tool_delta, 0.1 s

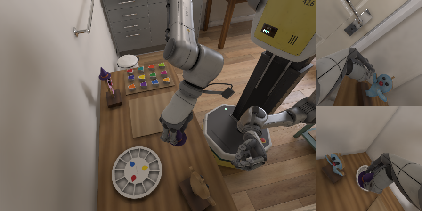R 32 457 251, 0 100 0, -72 0 -69, 24, tips 15 31 134, 26 71 136, 7 71 135, -11 46 60. L 223 546 187, -89 -1 -46, -46 0 89, 0, tips 19 -51 132, 26 -57 136, 5 -43 129, -11 -47 60. Camera 689, -5 77 63, 100 7 0

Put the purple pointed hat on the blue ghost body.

R534510488500500499485t500507499i499494499m500498499r500500500 L500500500500500500501t502480490i495516493m500500500r500500500
